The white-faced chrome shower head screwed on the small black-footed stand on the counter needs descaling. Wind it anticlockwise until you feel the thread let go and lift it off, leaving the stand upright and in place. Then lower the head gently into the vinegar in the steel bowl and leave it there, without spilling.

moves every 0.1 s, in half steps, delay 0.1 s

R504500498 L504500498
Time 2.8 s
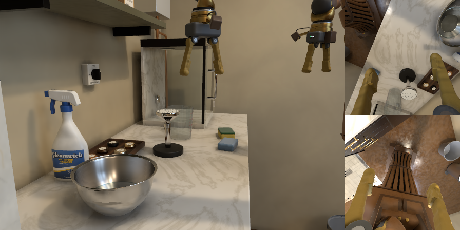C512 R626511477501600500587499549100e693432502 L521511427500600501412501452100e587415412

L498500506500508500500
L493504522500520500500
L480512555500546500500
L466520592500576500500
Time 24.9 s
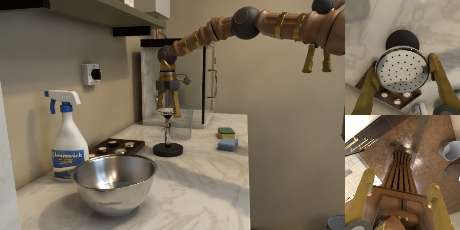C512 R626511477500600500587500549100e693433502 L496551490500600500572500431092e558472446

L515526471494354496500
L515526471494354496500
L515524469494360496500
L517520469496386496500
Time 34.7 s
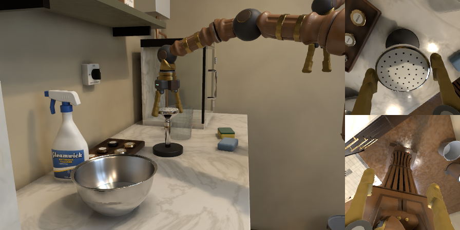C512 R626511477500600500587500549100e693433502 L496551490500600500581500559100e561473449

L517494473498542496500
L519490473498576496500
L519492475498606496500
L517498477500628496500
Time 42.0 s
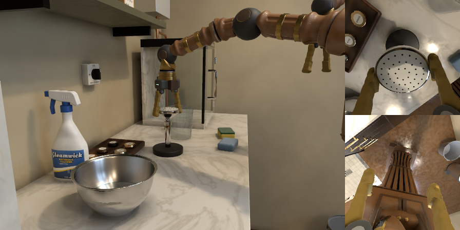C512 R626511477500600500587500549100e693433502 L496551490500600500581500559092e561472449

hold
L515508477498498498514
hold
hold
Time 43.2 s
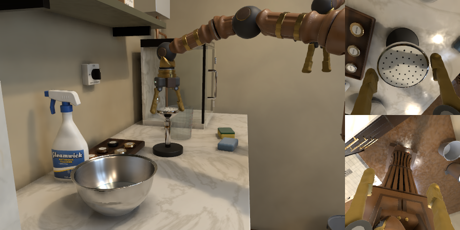C512 R626511477501600500587500549100e693433502 L495548489501600499596499529100e560471448

L517508477500644494500
L519510477500646494500
L519510479500648496500
L521508479500648496500e486556501
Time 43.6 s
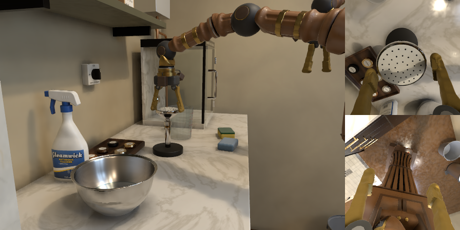C512 R626511477500600500587500549100e693433502 L495547489501600499585499448100e558470446

L521508479500648496500
L521510479500648496500
L519510481500648496500
L519510481500648496500
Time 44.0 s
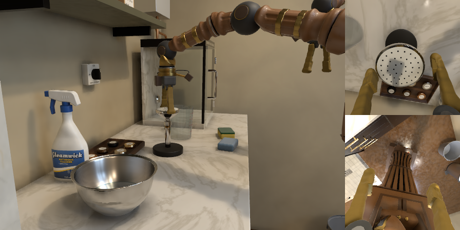C512 R626511477500600500587500549100e694433502 L496547489500600500513500401100e558469444

L519510481500648496500
L519508479500648496500
L519508481500648496500e488562509
L517508481500650496500
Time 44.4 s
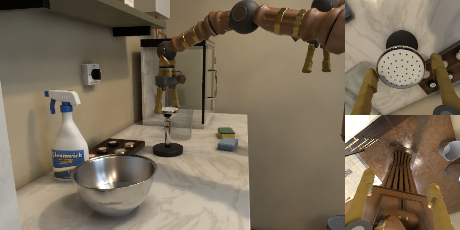C512 R626511477500600500587500549100e694433502 L496547489500600500431500427100e556468442

L519508483498650496500
L519508483500650496500
L519508483500648496500
L519508481500648496500
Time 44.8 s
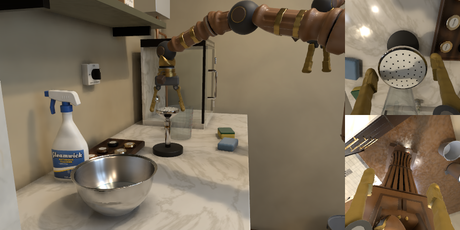C512 R626511477500600500587500549100e694433502 L496547489501600500400501508100e555469441

L519508481500650496500
L519510483500646496500
L519518483500632496500
L519526483500612496500e497572520
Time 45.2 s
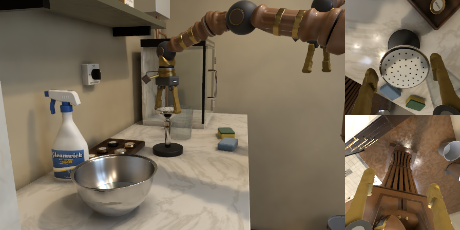C512 R626511477500600500587500549100e694433502 L496548489501600499444501583100e553469439

L519532483500582496500
L521530483500556498480
L523526481
L521518477498512498500
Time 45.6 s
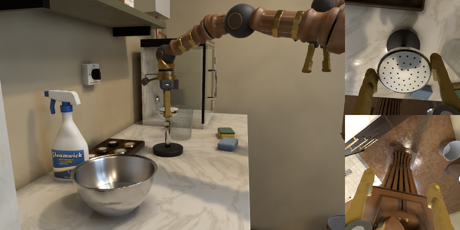C512 R626511477501600500587500549100e693432502 L495551489502600500496500600100e553471440

hold
L519518473496496496500
L521522473496480498500
L521524473494456498500
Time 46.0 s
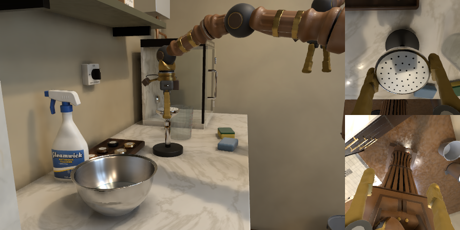C512 R626511477500600500587500549100e693432502 L495551490501600500501500600094e553471439

L521526473494418498500
L521526473494386498500
L521526473492366498500
L521526473492358496500
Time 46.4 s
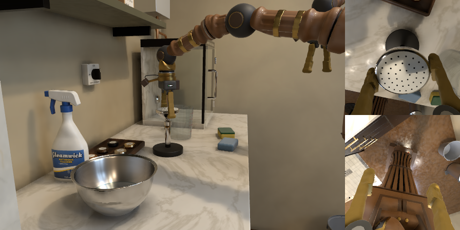C512 R626511477500600500587500549100e693432502 L495551490501600501462500593094e553471440

L521526473492356496500
L521526473494356496500
L521526471494356496500
L521526471494356496500
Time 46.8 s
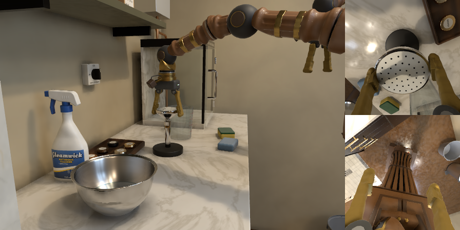C512 R627511476500600500587500549100e693432502 L496551490500600501406500535094e554471442

L521526471494356494500
L519526471494354494500
L519526471494354494500
L519526471494354494500
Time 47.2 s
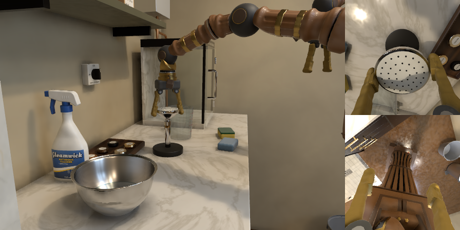C512 R627511477500600500587500549100e693432502 L496551490499600501411500454094e556471443

L519526471494354494500
L519526471494354494500
L519526471496354494500
L517526469496354494500
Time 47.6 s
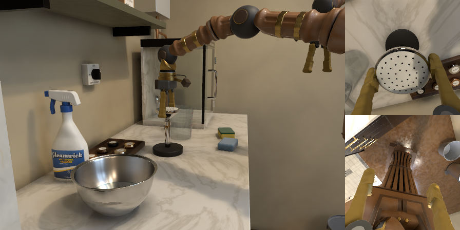C512 R627511477500600500587500549100e693432502 L496551490499600500475500403094e557472445

L517526469496354494500
L517524467496354496500
L517522467496354498500
L517520467496354498500
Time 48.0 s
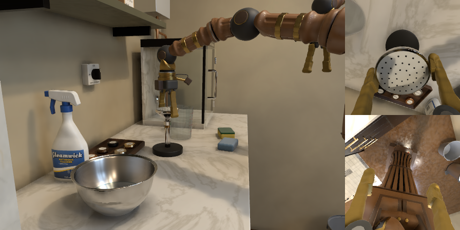C512 R627511477500600500587500549100e693432502 L496551491500600500556500417094e558473447

L517518467494354496500
L517516467494354496500
L517514467494354496500
L516510465496360496500
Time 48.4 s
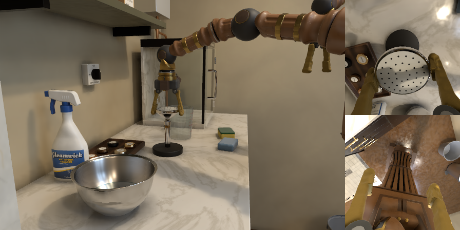C512 R626511477500600500587500549100e693432502 L495551490500600500599500486094e559473448

L516506465496384496500
L517506467496416496500
L517506469496450498500
hold
